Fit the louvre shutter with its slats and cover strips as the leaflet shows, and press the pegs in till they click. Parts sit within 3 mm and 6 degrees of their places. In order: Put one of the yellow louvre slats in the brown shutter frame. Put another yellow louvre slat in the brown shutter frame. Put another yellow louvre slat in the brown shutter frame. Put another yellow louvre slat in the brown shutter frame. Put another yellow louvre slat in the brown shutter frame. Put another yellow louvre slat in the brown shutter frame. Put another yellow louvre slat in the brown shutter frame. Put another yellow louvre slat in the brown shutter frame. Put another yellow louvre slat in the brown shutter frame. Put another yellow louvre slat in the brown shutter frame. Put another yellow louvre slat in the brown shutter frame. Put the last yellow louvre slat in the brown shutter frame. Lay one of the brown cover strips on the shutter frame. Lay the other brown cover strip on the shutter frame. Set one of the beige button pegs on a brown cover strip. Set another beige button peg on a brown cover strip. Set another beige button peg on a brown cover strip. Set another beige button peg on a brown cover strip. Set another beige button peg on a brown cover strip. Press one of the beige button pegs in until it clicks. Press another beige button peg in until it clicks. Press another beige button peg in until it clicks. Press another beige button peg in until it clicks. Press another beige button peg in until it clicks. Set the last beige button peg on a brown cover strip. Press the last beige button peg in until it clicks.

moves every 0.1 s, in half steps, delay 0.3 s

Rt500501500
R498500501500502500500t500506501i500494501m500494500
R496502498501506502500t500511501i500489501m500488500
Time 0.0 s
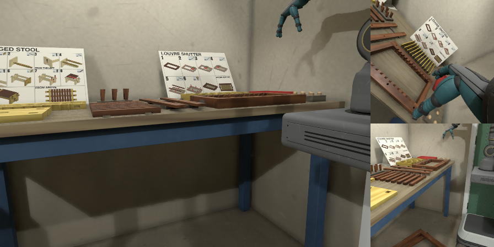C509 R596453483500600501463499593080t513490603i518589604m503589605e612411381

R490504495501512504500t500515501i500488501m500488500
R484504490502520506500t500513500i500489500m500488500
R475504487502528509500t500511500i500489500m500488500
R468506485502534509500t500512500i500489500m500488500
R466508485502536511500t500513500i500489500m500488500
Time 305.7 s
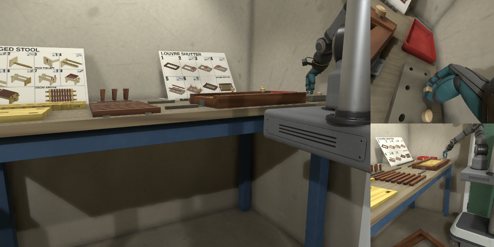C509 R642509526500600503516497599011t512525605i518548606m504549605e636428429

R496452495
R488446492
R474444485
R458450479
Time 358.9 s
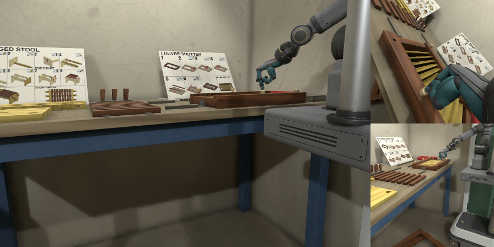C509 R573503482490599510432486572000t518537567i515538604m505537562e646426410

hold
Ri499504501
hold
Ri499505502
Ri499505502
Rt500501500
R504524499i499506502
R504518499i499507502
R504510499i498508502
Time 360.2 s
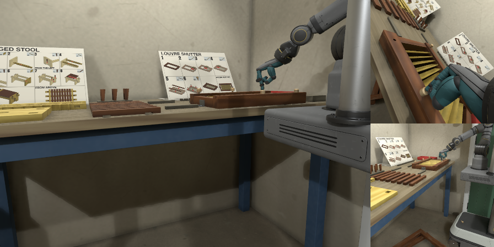C509 R573503482490599510432486572000t518537568i515538604m505537562e646427410

R517470544i499500500
R521478567501504502500i500499500
R524486580501510502500i500499500e504518541
R526494588504514502500
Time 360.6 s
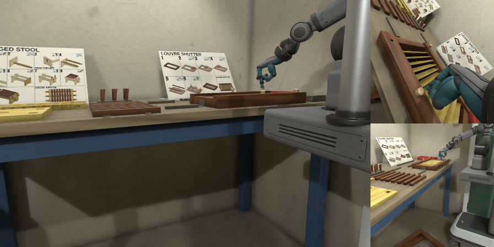C509 R574500484491599509432487572000t518537568i514542605m505537562e648429410

R529498594504518502500
R531500597504518502500
R531502597504518502500
R534502597505518503500
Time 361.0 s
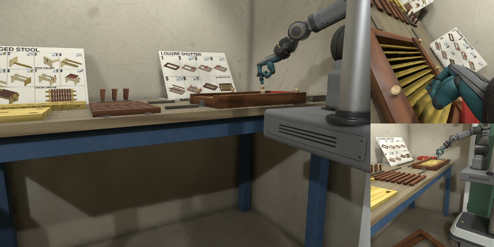C509 R579498500491599511437486576000t518537568i514540605m505537562e649433418

R534502597505520503500
R537500598505520503500
R534498597504520502500
R536498596506520500500e485526550
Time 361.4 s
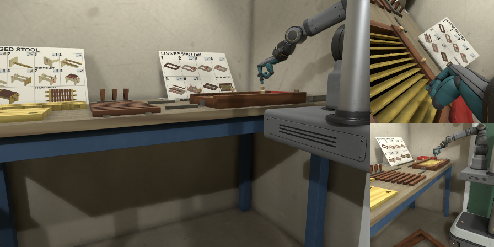C509 R584498514491599513444484581000t518537568i514540605m505537562e647434425

R532498594506518500500e482530550
R529502586505516503500
R524504574504514502500
R517508554
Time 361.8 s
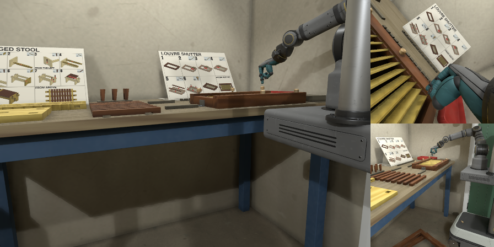C509 R590498533491598517455481587000t518537568i514540605m505537562e644439436

R512512535
R507512520
R505508512
hold
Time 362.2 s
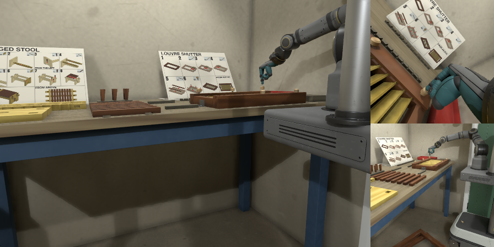C509 R594499543492598519461480590000t518537568i514540605m505537562e642443441

hold
hold
hold
R500502500
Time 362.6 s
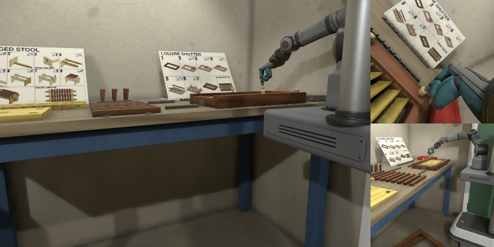C509 R594501545492598519461479590000t518537568i514540605m505537562e641445443

R500504500501500502500
R500506500
R500508500
R499508498
R499510498
R499512498501500502500
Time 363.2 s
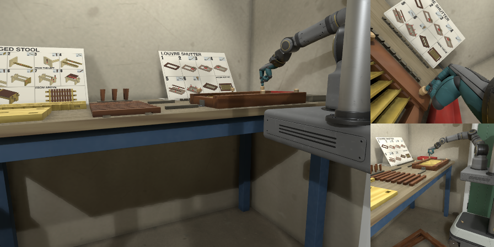C509 R594501545491598520461478589000t518537568i514540605m505537562e641445443

R500514500i500499500
R502516499
R503518500
R503520500
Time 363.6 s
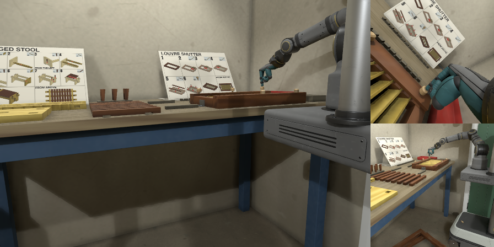C509 R594502545490597521461477589000t518537568i514541605m505537562e641445443

R500522500i501497499
R500524500
R500526500i501496499
R500528500
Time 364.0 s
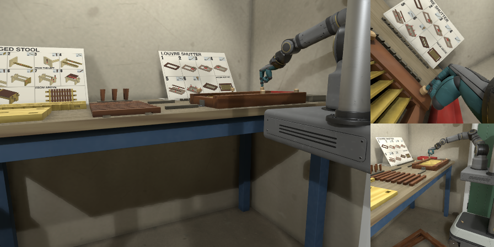C509 R594502545490597522461476589000t518537568i514542605m505537562e642445443

hold
R499522498i500497499
hold
hold
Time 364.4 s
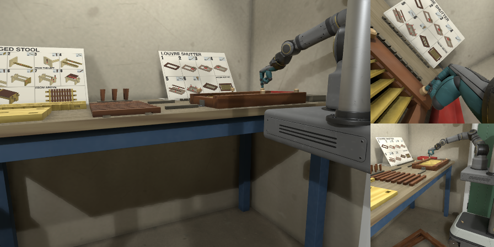C509 R594503545490597522461476589000t518537568i515540605m505537562e642445443

hold
R500520500
R500516500
R500508500
R500500500i500498499
R497492500
R493482498
R479474491
R463470485i499503501
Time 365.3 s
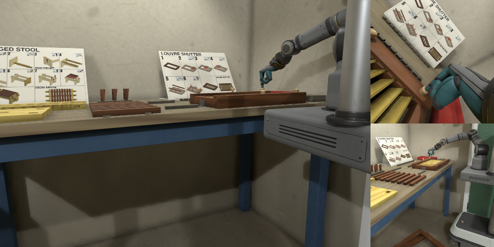C509 R594503545490597521461477589000t518537568i514540605m505537562e641445443

R445474479i499504501e476466494
R435480474
R426488469i500501500
R420494466i500501501
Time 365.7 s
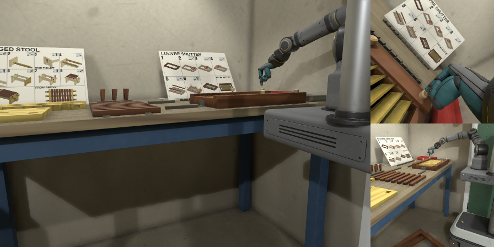C509 R590499543490597521461477589000t518537567i515538604m505537562e639441442

R415498466i500501500
R415498466
R413498464i500501501e441466496
R416500464
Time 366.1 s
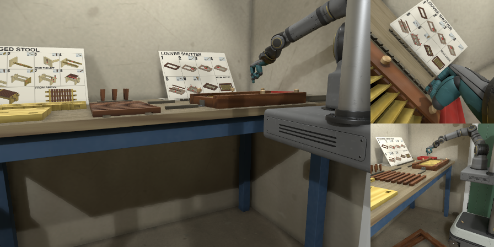C509 R579497538490597521461477589000t518537567i515538604m505537562e633435441

R430504471
R445508479
R463510487
R472512490
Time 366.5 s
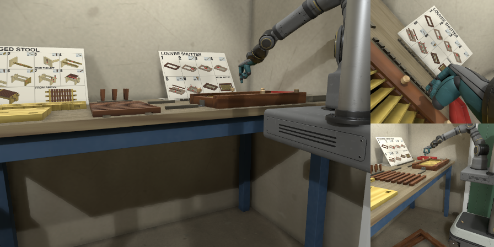C509 R563497531490597521461477589000t518537568i515540604m505537562e620428440

R483512493
R489508496
R494504500
hold
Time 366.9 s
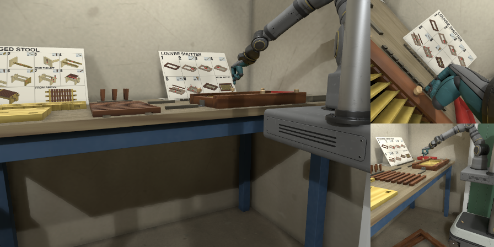C509 R556499529490597520461477589000t518537567i515539604m505537562e616427440

hold
hold
R500502500
R498504501
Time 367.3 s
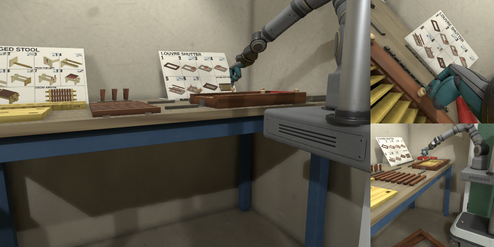C509 R555500529490597520461477589000t518537567i515539604m505537562e615427441

R498508501499498498500
R497510503
R498510501
R501508502
R501508502
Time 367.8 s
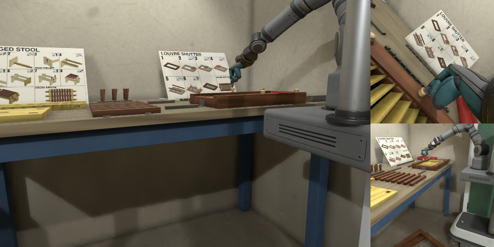C509 R555501529491598520461478589000t518537567i515539604m505537562e615427441

R501508502
R501512502i499502501
R503514500
R503516500
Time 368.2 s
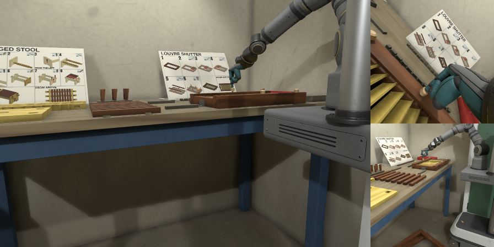C509 R554502529491597520460478589000t518537567i515539604m505537562e614428442

R504520502
R503522503
R503524503
R501522502
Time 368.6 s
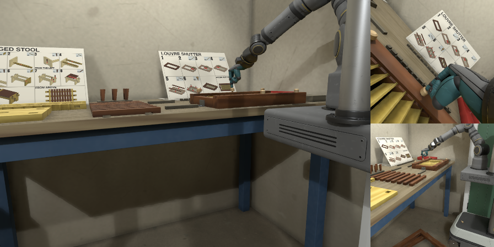C509 R554502529490597521460477589000t518537568i514541605m505537562e614428442

R503522500
R503524500
R503526503
hold
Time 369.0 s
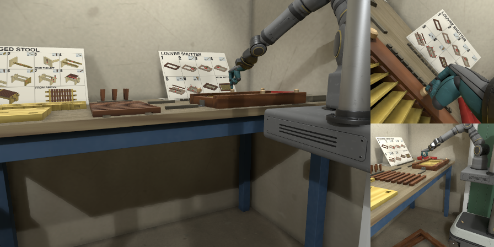C509 R554503529490597521460477589000t518537568i514540605m505537562e613428442

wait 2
R503522503
R503518503
R503510503
R504500502
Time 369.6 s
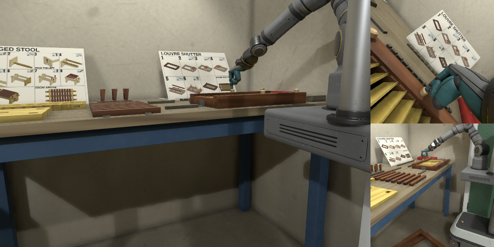C509 R554503529490597521460476589000t518537568i514540605m505537562e613428442

R500490500
R492480497
R471468488
R453466480
